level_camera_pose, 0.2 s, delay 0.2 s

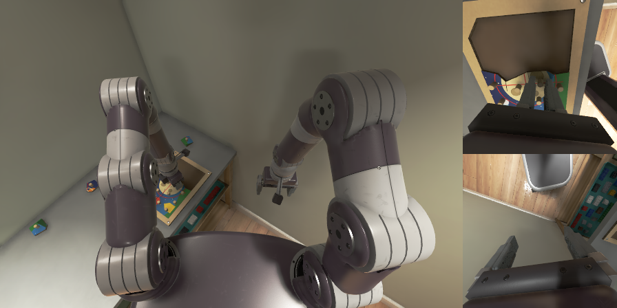R 147 679 306, 0 100 0, -100 0 6, 94. L -228 806 393, 0 100 0, 66 0 -75, 21. Base. Camera 1602, 0 83 56, 100 0 0
R537670326500600500400500506094 L443702348500600500566500425021 B500500500

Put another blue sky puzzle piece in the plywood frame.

L437695358498600501549502413033
